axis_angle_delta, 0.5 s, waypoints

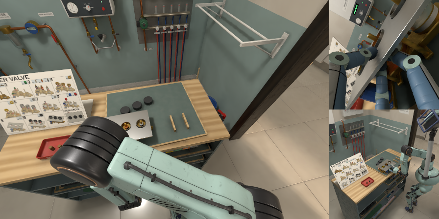R 387 272 72, 100 -8 -1, -1 -1 -100, 5, tips 0 -20 146, 5 -3 145, -5 -3 145. Base. Head -17 52. Camera 43 187 669, 59 -18 -78, -30 -96 0

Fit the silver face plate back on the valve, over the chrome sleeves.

position: 0.1 0.0 -0.3; rotation: 0.18 0.98 0.00 0.6; gripper: 3.0; thumb: 0.0 -1.4 0.1; index: 1.8 1.3 0.1; middle: -1.7 1.3 0.1
base: 0.0 0.0 0.0
